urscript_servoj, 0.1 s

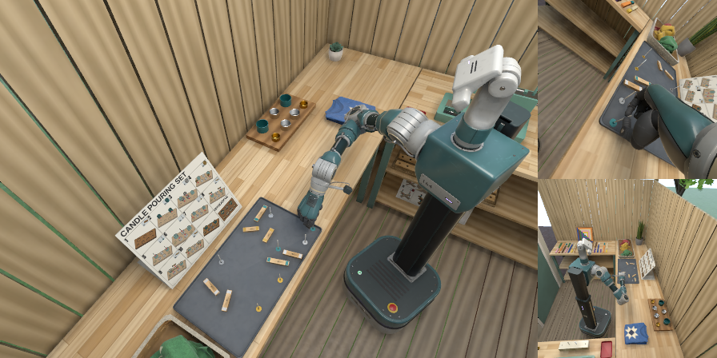R joints -29 49 9 132 45 -59 4, 358 -248 58, 0 1 -100, 93 38 1, 0, tips 17 37 107, 19 53 108, 6 43 74, -10 40 66, -22 39 60. Torso joints 696. Base. Camera 809 226 1187, -31 -53 -79, -82 58 -6
servoj([-0.5036, 0.8560, 0.1573, 2.2977, 0.7927, -1.0228, 0.0615])
rq_move(255)
set_thumb([0.017, 0.037, 0.107])
set_index([0.019, 0.053, 0.108])
set_middle([0.006, 0.043, 0.074])
set_ring([-0.010, 0.040, 0.066])
set_little([-0.022, 0.039, 0.060])
set_torso([0.696])
set_base([0.000, 0.000, 0.0000])

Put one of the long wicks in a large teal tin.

set_thumb([0.017, 0.036, 0.106])
set_index([0.019, 0.052, 0.107])
set_ring([-0.010, 0.040, 0.065])
set_little([-0.021, 0.039, 0.060])
set_base([0.000, 0.000, -0.0001])
